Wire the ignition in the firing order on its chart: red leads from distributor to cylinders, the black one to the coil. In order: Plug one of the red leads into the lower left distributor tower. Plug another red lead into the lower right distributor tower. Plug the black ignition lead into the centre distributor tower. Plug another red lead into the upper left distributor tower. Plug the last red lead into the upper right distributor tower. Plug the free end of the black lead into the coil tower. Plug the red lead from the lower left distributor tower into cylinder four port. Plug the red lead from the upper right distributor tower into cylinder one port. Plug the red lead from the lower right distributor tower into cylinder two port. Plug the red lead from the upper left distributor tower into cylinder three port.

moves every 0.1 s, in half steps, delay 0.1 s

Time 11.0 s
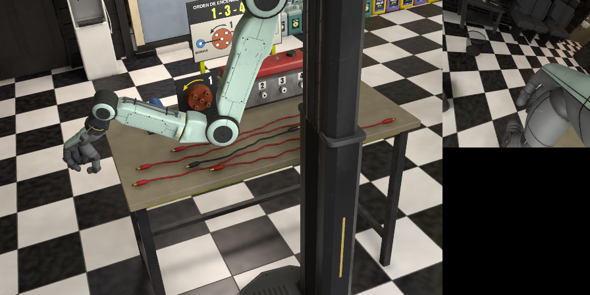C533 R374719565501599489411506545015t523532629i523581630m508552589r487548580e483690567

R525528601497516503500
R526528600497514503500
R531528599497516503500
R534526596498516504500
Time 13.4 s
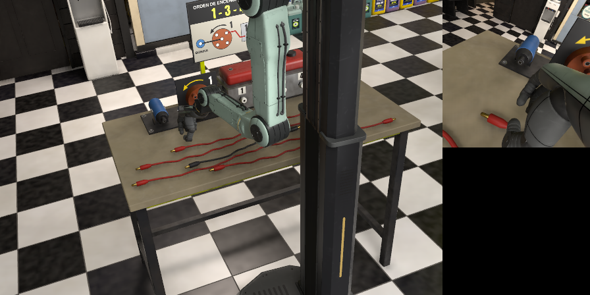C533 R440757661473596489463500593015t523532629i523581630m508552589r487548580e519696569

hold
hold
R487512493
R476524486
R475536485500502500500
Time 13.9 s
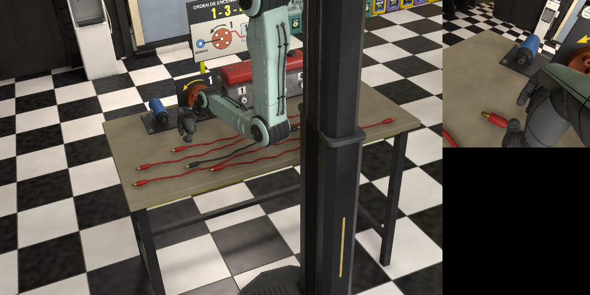C533 R438759660473596489463500593015t523532629i523581630m508552589r487548580e518696570

R477544485t500502500i500499500
R487542490t500501500i500499500
R495532497t500503499i500498499m500500499r500500499
R499516498t499500500i500499500m500501500r500500501
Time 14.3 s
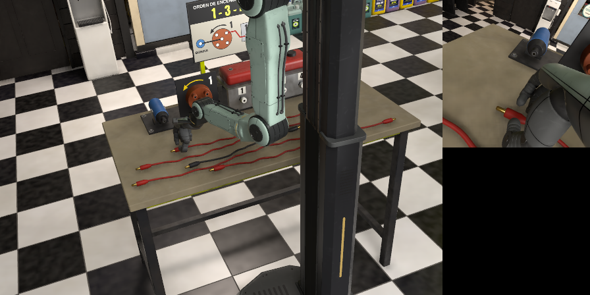C533 R435767658473596489464500593013t523534629i523580630m508552589r487548580e518696571

Rm500500501r500500501
R500500500t500501500i500498500m500500499r500500499
Rt500500501i500499500m500500501r500500499
Rt500504500i500496500r499500500
Rt500504500i500496500m500500501r500500501
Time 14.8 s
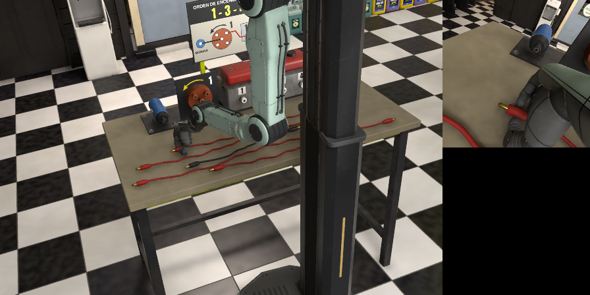C533 R434769657473596489464500593011t522535629i523578630m508552589r487548579e517696571

Ri500495501
Rt500502500i500495500
Ri501495500
Rt500502500i501495500
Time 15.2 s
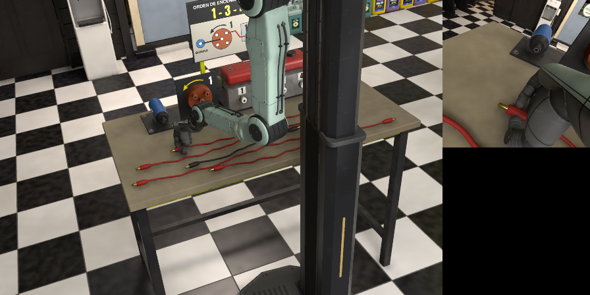C533 R434769658473596489464500593005t522539629i524573631m508552590r487548580e517696571

Rt500499499i500499499
Rt500501498i500497498m500500498r500500498
Rt501504497i501495497m500499496r500500496
Rt501505498
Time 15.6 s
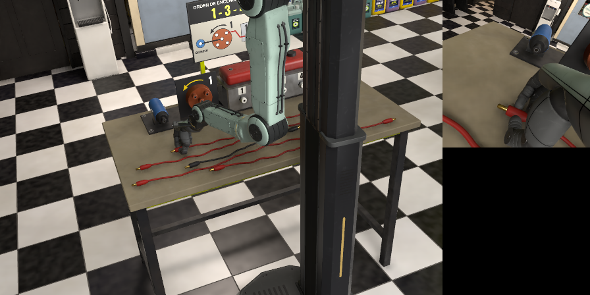C533 R434769658473596489464500593004t522538628i524571630m508552589r487548579e517696571

Rt501507498i501494498m500500496r500500496
Rm500500496r500500497
Rm500500496r500500497
Ri501494497m500500496r500500497
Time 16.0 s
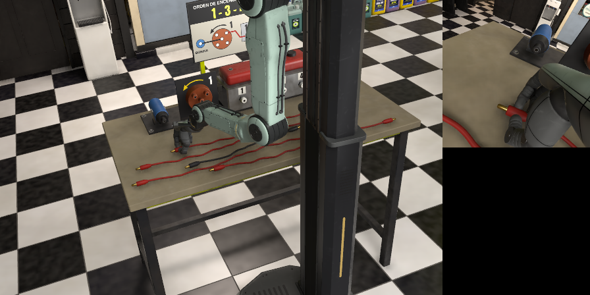C533 R434769658473596489464500593002t522539628i524570631m508552583r487548574e517696571

R500496500t501507497i501493496m500500496r500501497
R500480500t501508497i502492496m500500496r500501497
R501460502500502500500t501509497i502491496m500500497r500501497
R504440502500508500500m500501498
